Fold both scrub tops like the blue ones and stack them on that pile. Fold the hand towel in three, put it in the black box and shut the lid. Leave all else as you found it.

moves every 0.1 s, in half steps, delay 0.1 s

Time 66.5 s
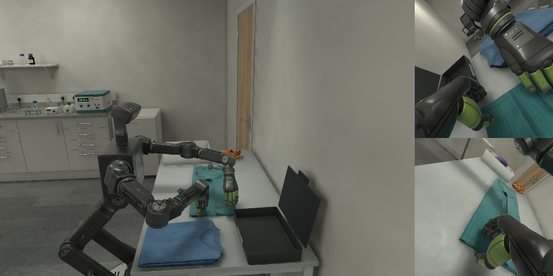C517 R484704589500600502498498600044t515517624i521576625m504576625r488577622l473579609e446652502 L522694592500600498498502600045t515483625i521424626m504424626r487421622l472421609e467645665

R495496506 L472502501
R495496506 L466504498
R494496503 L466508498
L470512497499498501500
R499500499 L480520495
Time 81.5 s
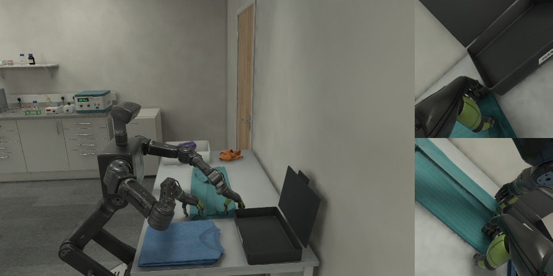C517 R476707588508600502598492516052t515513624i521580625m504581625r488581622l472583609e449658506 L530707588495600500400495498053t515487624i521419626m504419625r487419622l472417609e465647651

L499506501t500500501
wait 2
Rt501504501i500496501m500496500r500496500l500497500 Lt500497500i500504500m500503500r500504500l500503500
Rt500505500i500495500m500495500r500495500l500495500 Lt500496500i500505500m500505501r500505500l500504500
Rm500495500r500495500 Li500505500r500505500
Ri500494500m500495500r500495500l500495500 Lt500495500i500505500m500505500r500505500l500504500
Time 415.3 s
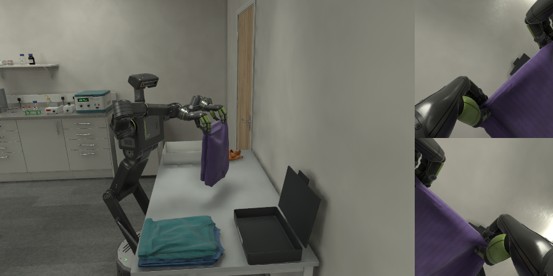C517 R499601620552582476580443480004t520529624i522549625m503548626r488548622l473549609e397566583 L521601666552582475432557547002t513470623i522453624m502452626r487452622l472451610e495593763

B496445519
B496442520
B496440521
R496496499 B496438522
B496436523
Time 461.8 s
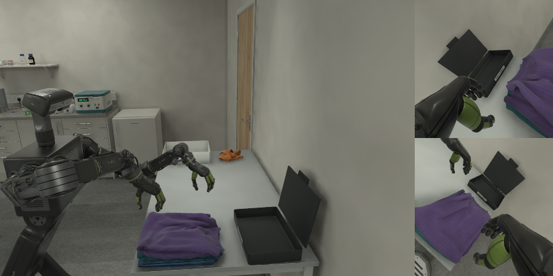C517 R439643501486599499596514523048t515515625i521578626m504578625r488579622l473581609e399576423 L490663573508600496408509539050t515486624i521421625m504421625r487420622l472418609e401653602

L495496490503512497500r500505500
L494498483503520497500i500505500m500505500r500506500l500506500
L494500478506528497500t500496500i500505500m500505500r500505500l500505500
L492500473507534496500l500503500
L494502472505536494500t500491498i500505499m500503499
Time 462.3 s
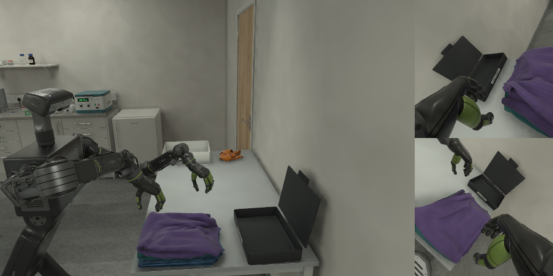C517 R439643501486599499596514523048t515515625i521578626m504578625r488579622l473581609e399576423 L490663570509600497413509549039t515480624i521426625m504426625r487426622l472425609e401652602

L492504471505536494500t499500500i500501500m500501500
L491504472507534496500t501490498i500506499m500503499
L492506473507534496500t500502501i500499500m500499500
L494508472505534494500t500502501m500499500
L494508472504534496500m500499501
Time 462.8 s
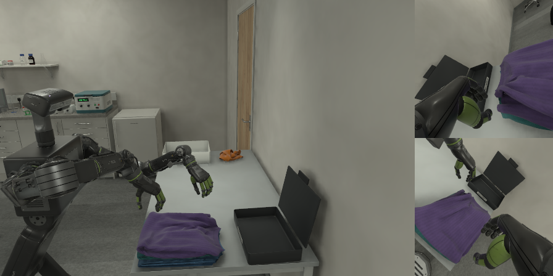C517 R439643501486599499596514523048t515515625i521578626m504578625r488579622l473581609e399576423 L488665562514599501437508577025t516472623i521433625m504431625r487429622l472427609e403650600

L495508473506534497500
L495510473507534496500
L492512471508534494500
L492512471507534493500
L493516469507534493500
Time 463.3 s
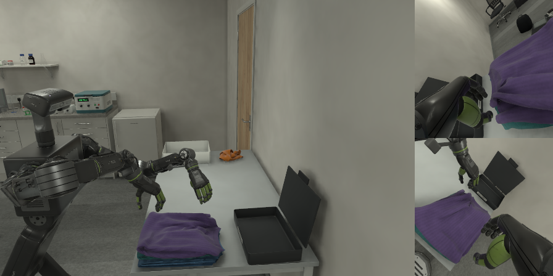C517 R439643501486599499596514523048t515515625i521578626m504578625r488579622l473581609e399576423 L488668555518598502464505593032t515476625i521430625m504430626r487429622l472427609e406647597

L494522472507534493500
L494526475507534493500
L500536483505528494500
L503550491506520497500
L506554497503510497500
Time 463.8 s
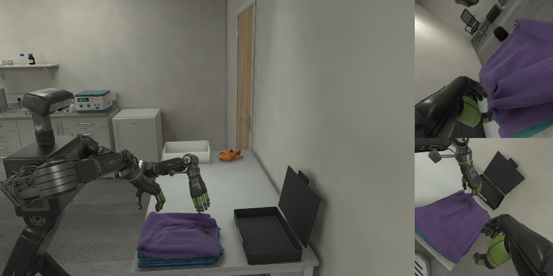C517 R439643501486599499596514523048t515515625i521578626m504578625r488579622l473581609e399576423 L487675547525597501494500600032t515476625i521430625m504430626r487429622l472427609e408645593

L507546501
L506528503500500500500
hold
L497498500
hold
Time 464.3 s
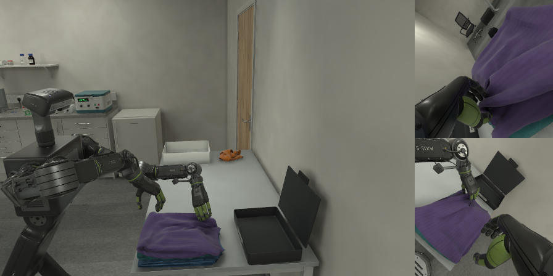C517 R439643501486599499596514523048t515515625i521578626m504578625r488579622l473581609e399576423 L489685547526597501499499600032t515476625i521430625m504430626r487429622l472427609e409645590

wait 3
L497498503
hold
hold
Lt500498500m500502500r500502500l500502500
Lt500494500i500503501m500506500r500506500l500505500
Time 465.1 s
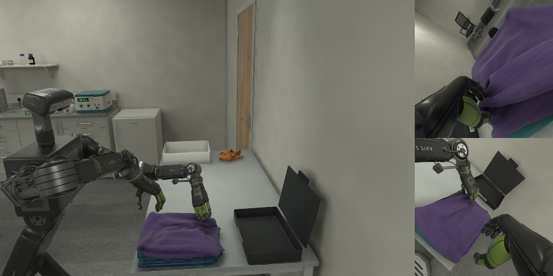C517 R439643501486599499596514523048t515515625i521578626m504578625r488579622l473581609e399576423 L489686547526597501499499600032t515476625i521430625m504430626r487429622l472427609e408646590

Ll500505500
Lt500495500i500504500m500506500r500506500l500505500
Lt500495500i500507500m500506500r500506500l500505500
Lt500496500i500507500m500506500r500506500l500505500
Lt500495500m500506500r500506500l500505500
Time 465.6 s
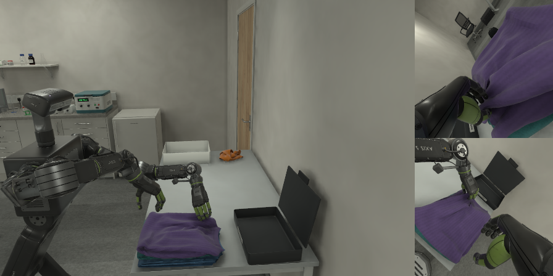C517 R439643501486599499596514523048t515515625i521578626m504578625r488579622l473581609e399576423 L489686547526597501499499600017t515469625i521436626m504439626r487438622l472434609e408646590

Lt500495500i500507500m500506500r500506499l500505500
Lt500495500i500507500m500506500r500506499l500505500
Lt500495500i500507500m500506500r500506500l500505500
Lt500495499i500507499m500506499r500505500l500505500
Lt500494500i500508499m500507499r500505500l501505500
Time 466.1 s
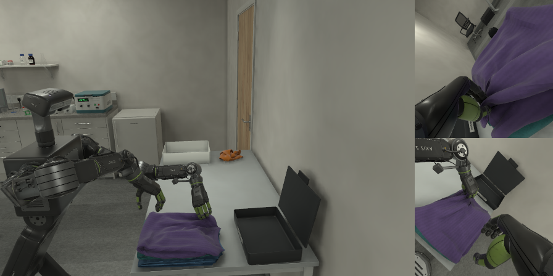C517 R439643501486599499596514523048t515515625i521578626m504578625r488579622l473581609e399576423 L489686547526597501499499600003t515463625i521445626m504446627r487447622l472442609e408646590

Lt500493499i500508498r500506500l501505500
Lt500495499i500504499m500503499l500507500
Lt501482494i499511496m500507496
Lt503472488i498516493m501510494
Lt504466485i498520492m501512494
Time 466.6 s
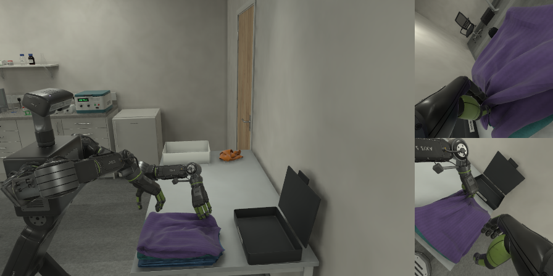C517 R439643501486599499596514523048t515515625i521578626m504578625r488579622l473581609e399576423 L489686547526597501499499600001t515463626i521447626m504448627r487453622l472451609e408646590

L496496504t504467485
L496494510
L496492516
L496492521i499519492
L495494526
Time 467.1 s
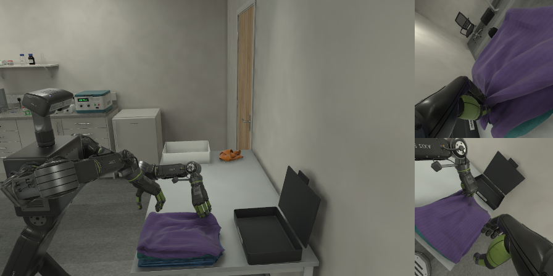C517 R439643501486599499596514523048t515515625i521578626m504578625r488579622l473581609e399576423 L489685550526597501499499600000t515463626i520448626m504448627r487453622l472451609e408646591

L495496528
L492498529500502500500
L492500529
L494500524
L495500517
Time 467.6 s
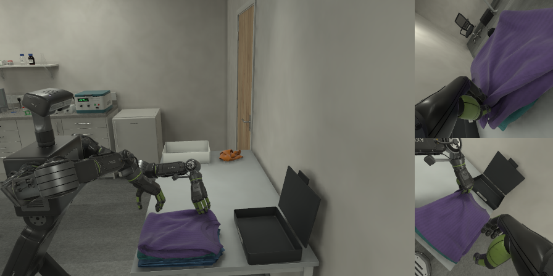C517 R439643501486599499596514523048t515515625i521578626m504578625r488579622l473581609e399576423 L488685557526597501500499600000t515463626i522448626m504448627r487453622l472451609e407646596

L495500511
hold
hold
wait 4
L501504493
L505510486499498499500
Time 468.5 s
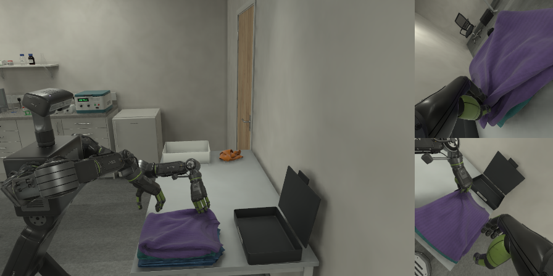C517 R439643501486599499596514523048t515515625i521578626m504578625r488579622l473581609e399576423 L487685559526597501500499600000t515463626i522448626m504448627r487453622l472451609e406647597

L504506487
L498500496
hold
hold
hold
Li497518492
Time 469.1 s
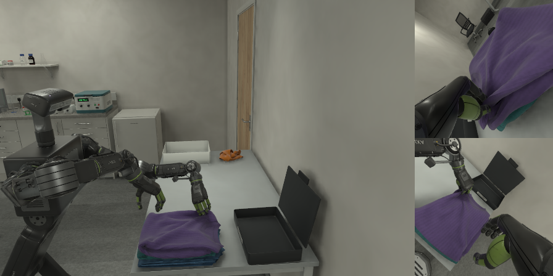C517 R439643501486599499596514523048t515515625i521578626m504578625r488579622l473581609e399576423 L488687556526597501499499600000t515463626i522448626m504448627r487453622l472451609e407647596

Lt502478491i498508497m501505496r500494500l499495501
Lt500497497i499494499m500491499r500487500l499486501
Lt500509499i499485501m500486498r500483501l499482501
Lt500512499i499485499m500487498r501489500l501486500
Lt500513500i500487499m500490499r500491499l501493499
Lt500506500i499495499m500496500r500495499l502496499
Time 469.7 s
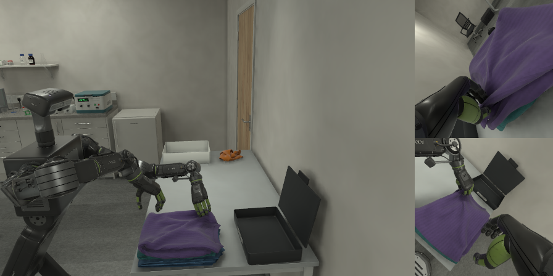C517 R439643501486599499596514523048t515515625i521578626m504578625r488579622l473581609e399576423 L488687556526597501499499600018t515469624i521437626m504436625r487437623l471435610e407647596

Lt500501500i500499500m500499500l501497499
Lm500501500
Li500501500
hold
hold
L494480500e503500494
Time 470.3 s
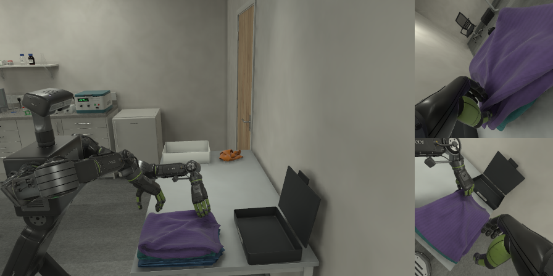C517 R439643501486599499596514523048t515515625i521578626m504578625r488579622l473581609e399576423 L488687556526597501499499600027t515474624i521432625m504433625r487432622l473430609e407647596

L492462500
L486446503500496503500
L485434507499488504500
L483434509496478504500
L483440512495470506500
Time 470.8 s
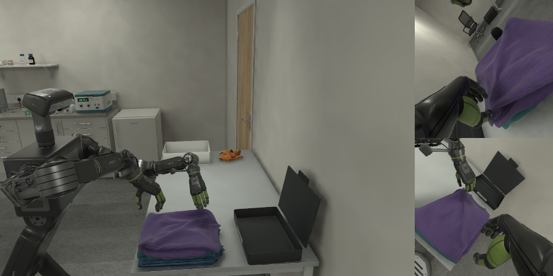C517 R439643501486599499596514523048t515515625i521578626m504578625r488579622l473581609e399576423 L486674557524597502493500600026t515474624i521433625m504433625r487432622l473430609e406646598

L482448513493466510500
L482450516493466510500
L482454519493466510500
L482458522493466510500
L485464524495466509500
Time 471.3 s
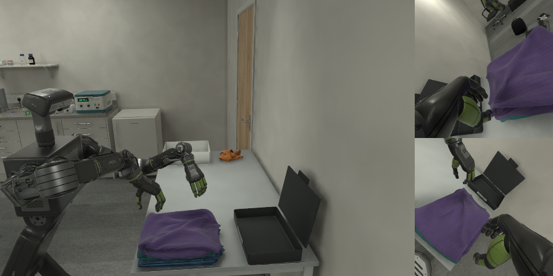C517 R439643501486599499596514523048t515515625i521578626m504578625r488579622l473581609e399576423 L481661561516599502462504592026t515474624i521433625m504433625r487432622l473430609e404647603

L485472527495466509500
L486480523496472507500
L489486517496480504500
L493492510497490503500
hold
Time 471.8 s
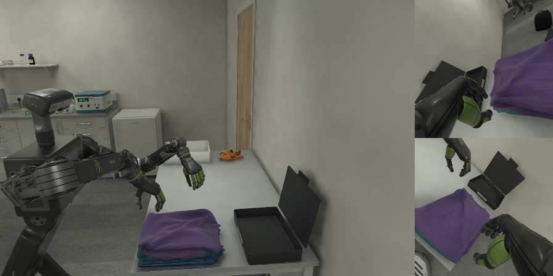C517 R439643501486599499596514523048t515515625i521578626m504578625r488579622l473581609e399576423 L478656567509600501440505580026t515474624i521433625m504433625r487432622l473430609e402648607

hold
hold
hold
hold
L499498499
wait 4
L497496497499502499500
L498494490497506494500
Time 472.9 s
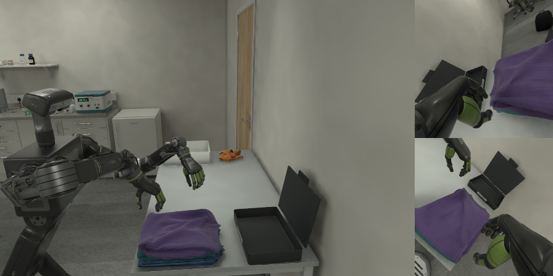C517 R439643501486599499596514523048t515515625i521578626m504578625r488579622l473581609e399576423 L478656567509600500440505580026t515474624i521433625m504433625r487432622l473430609e402648607

L500490483493510490500
L499486477490514488500
L498482470485518483500e496504504
L498478465482520481500e493502510
L495472462480522475500e492504512
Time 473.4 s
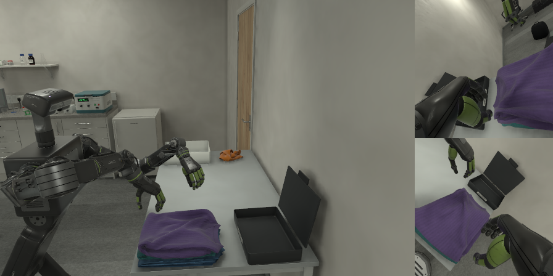C517 R439643501486599499596514523048t515515625i521578626m504578625r488579622l473581609e399576423 L479653561519598489452519586026t515474624i521433625m504433625r487432622l473430609e401650607

L493462458477522472500e490506510
L490456455472522471500e489508509
L489448454468522467500e488508510
L487442455464520466500e486508512
L485434461461518466500e486508512
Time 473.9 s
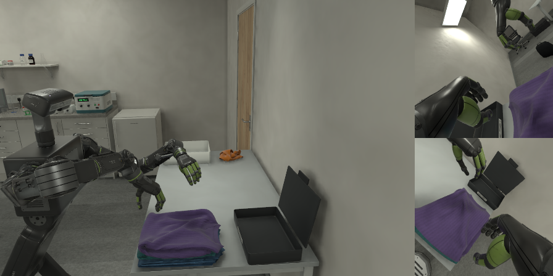C517 R439643501486599499596514523048t515515625i521578626m504578625r488579622l473581609e399576423 L478641548540583461479550584026t515474624i521433625m504433625r487432622l473430609e398651610

L484428471457512464500e485510513
L484422479455506466500e483510515
L486420489454500467500e483510515
L490420502453494472500e482508513
L496426513453488477500e481510515
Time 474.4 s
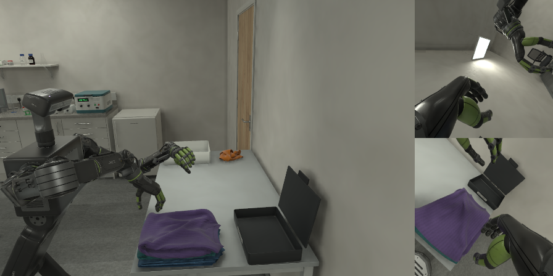C517 R439643501486599499596514523048t515515625i521578626m504578625r488579622l473581609e399576423 L475620541557545431505581558026t515474624i521433625m504433625r487432622l473430609e393654615

L504434525453480483500e481510515
L509448537455476493500e481510515
L515460542458474504500e482504513
L521474536461476518500e488500513
L522486526464482529500e496494513
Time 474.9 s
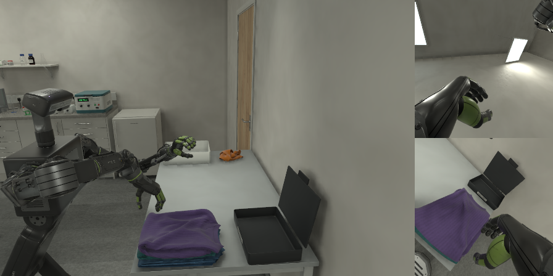C517 R439643501486599499596514523048t515515625i521578626m504578625r488579622l473581609e399576423 L479604549573513433502598522026t515474624i521433625m504433625r487432622l473430609e388655620

L527498518468484536500
L537502516476480540500e513472515
L544508517486476544500e522460515
L544520520498476545500e525452518
L536532520507476548500e525450518
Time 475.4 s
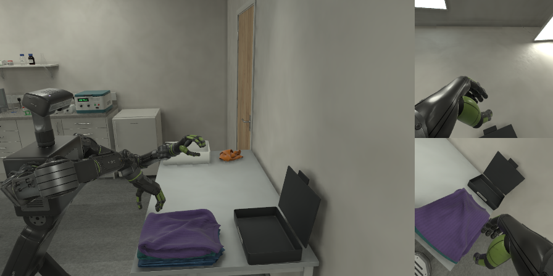C517 R439643501486599499596514523048t515515625i521578626m504578625r488579622l473581609e399576423 L489606555578528444465594497026t515474624i521433625m504433625r487432622l473430609e389649624

L525542521513478551500e523450516
L510552518517482552500e520450516
L498560520523486552500e516450515
L485562519525490552500
L472562521527494550500
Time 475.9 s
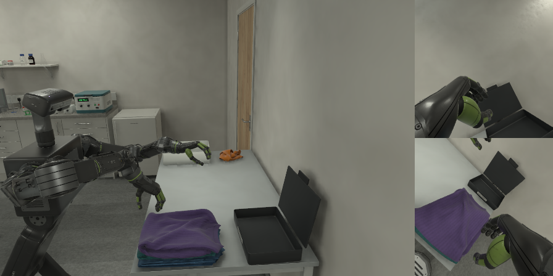C517 R439643501486599499596514523048t515515625i521578626m504578625r488579622l473581609e399576423 L493622561563569464427568501026t515474624i521433625m504433625r487432622l473430609e395637629

L462560522525496549500
L455552524525498546500
L453544524524500542500
L451538523524502539500e505466510
L451530523521504536500e504468507
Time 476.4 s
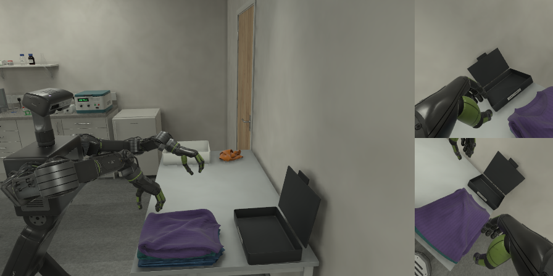C517 R439643501486599499596514523048t515515625i521578626m504578625r488579622l473581609e399576423 L481638568529595484405530510026t515474624i521433625m504433625r487432622l473430609e396627632

L452522521518504531500e503474506
L458516518513504527500e502480504
L466514515512504522500e503482503
L473506511509502517500
L480504506506502511500
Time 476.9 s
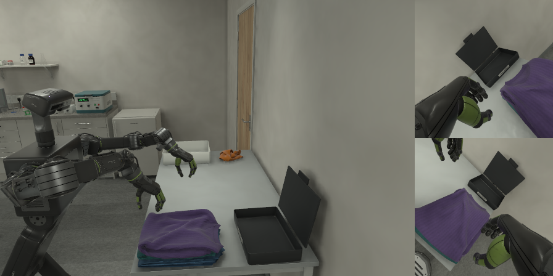C517 R439643501486599499596514523048t515515625i521578626m504578625r488579622l473581609e399576423 L470644574503600498401504516026t515474624i521433625m504433625r487432622l473430609e396620635

L489500503503502506500
hold
hold
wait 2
B501503500
B502507500
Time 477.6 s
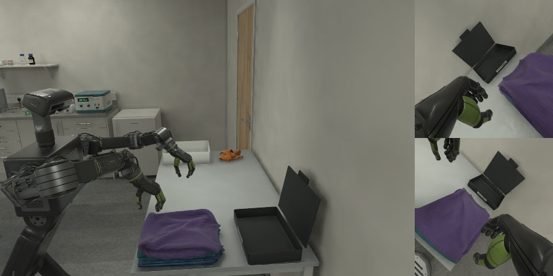C517 R439643501486599499596514523048t515515625i521578626m504578625r488579622l473581609e399576423 L468645575500600500401500517026t515474624i521433625m504433625r487432622l473430609e396619635

B503512500
B504516500
B506521501
B507525501
B508528501
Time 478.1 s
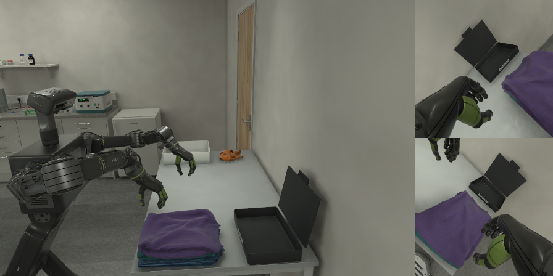C517 R441643508486599499596514523048t515515625i521578626m504578625r488579622l473581609e401576430 L470645581500600500401500517026t515474624i521433625m504433625r487432622l473430609e398619642

B509532500
B510536500
B510539501
B511543501
B513547501
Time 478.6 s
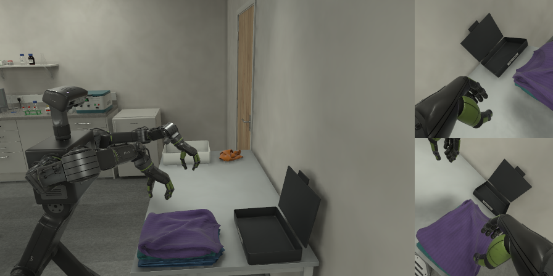C517 R446643526486599499596514523048t515515625i521578626m504578625r488579622l473581609e406576448 L474645600500600500401500517026t515474624i521433625m504433625r487432622l473430609e402619660

B514550501
B514552501
B514555501
B515558501
B516560501
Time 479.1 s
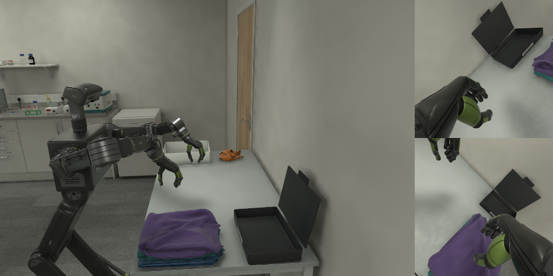C517 R453643554486599499596514523048t515515625i521578626m504578625r488579622l473581609e413576476 L481645628500600500401500516026t515474624i521433625m504433625r487432622l473430609e409619688

B517561501
B518563501
B518565501
B518566501
B518567501
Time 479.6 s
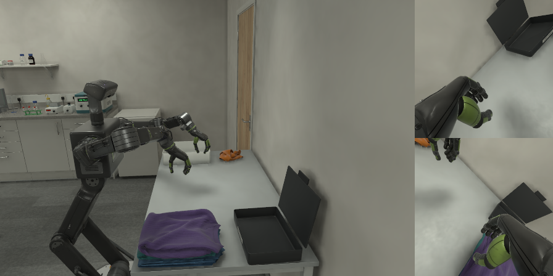C517 R461643588486599499596514524048t515515625i521578626m504578625r488579622l473581609e422576510 L489645662500600500401500516026t515474624i521433625m504433625r487432622l473430609e417619722

B518567501
B518568502
B518569502
L499498499 B519568501
B519568501
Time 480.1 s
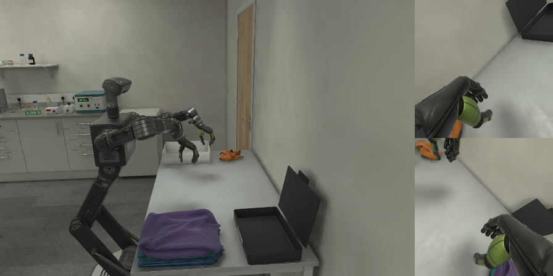C517 R470643626486599499596514524048t515515625i521578626m504578625r488579622l473581609e432576547 L498645700500600500401500516026t515474624i521433625m504433625r487432622l473430609e425619759

B518567501
B517566501
B517564501
B517563501
B517561501
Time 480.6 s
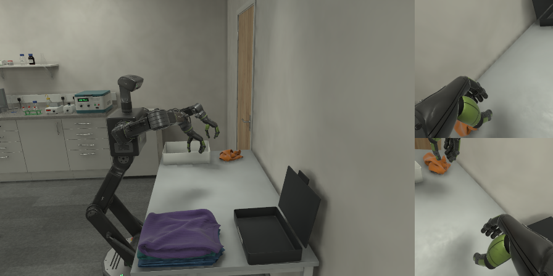C517 R479643663486599499596514524048t515515625i521578626m504578625r488579622l473581609e441576584 L507645737500600500401500515026t515474624i521433625m504433625r487432622l473430609e433619795

B516559501
B515557501
B515555501
B515552501
B513548501
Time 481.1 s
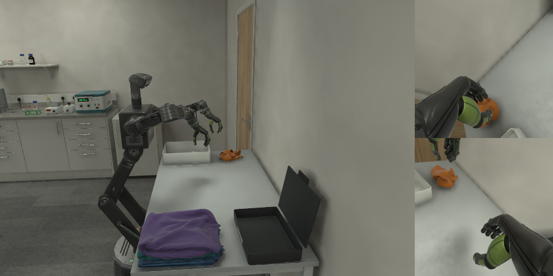C517 R487643695486599499596514525048t515515625i521578626m504578625r488579622l473581609e449576616 L514645769500600500401500515026t515474624i521433625m504433625r487432622l473430609e441619827

B512545501
B511542501
B511539501
B510536501
B509532500
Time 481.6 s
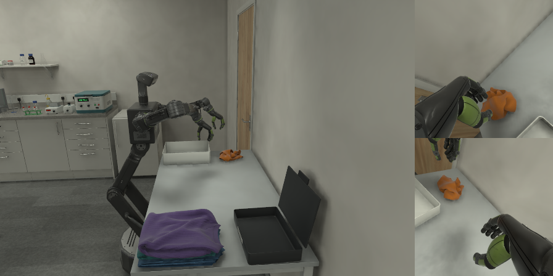C517 R492643719486599499596514525048t515515625i521578626m504578625r488579622l473581609e455576640 L519645794500600500401500514026t515474624i521433625m504433625r487432622l473430609e446619852

B507528500
B506523500
B505519501
B504515501
B503511500
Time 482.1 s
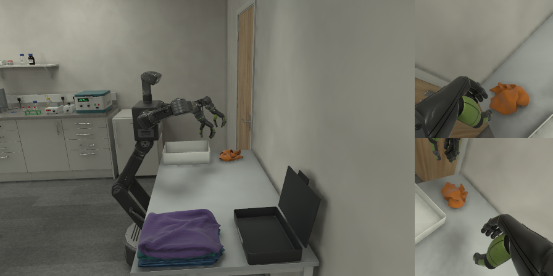C517 R496643734486599498596514525048t515515625i521578626m504578625r488579622l473581609e458576655 L523645808500600500401500514026t515474624i521433625m504433625r487432622l473430609e449619866

B502506500
hold
hold
L500498497t500502500i500498500m500498500r500498500l500498500
L511504503501506496500t500509500i500491500m500491500r500491500l500491500
